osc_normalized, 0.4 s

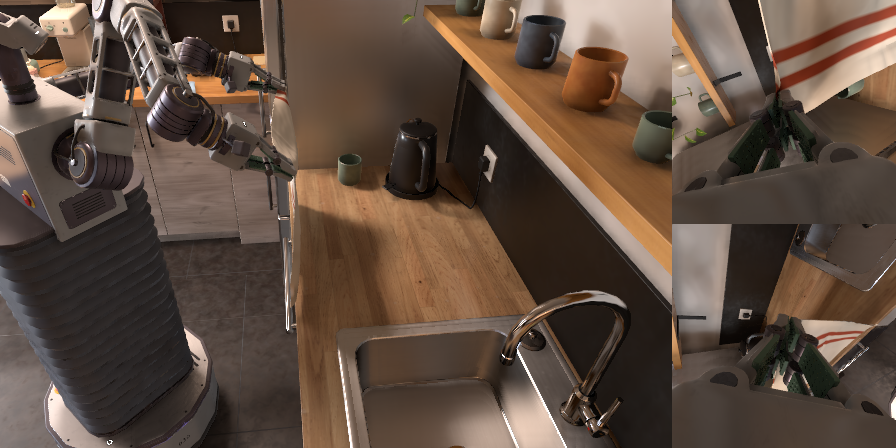R 222 -663 405, 66 -44 -61, -50 34 -79, 2. L 537 -340 394, 65 -65 -39, -28 27 -92, 2. Camera -359 -1255 898, 62 49 -61, 63 -78 1

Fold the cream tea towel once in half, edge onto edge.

[0.000, 0.000, 0.000, 0.000, 0.000, 0.000, 1.00, 0.000, 0.000, 0.000, 0.000, 0.000, 0.000, 1.00]
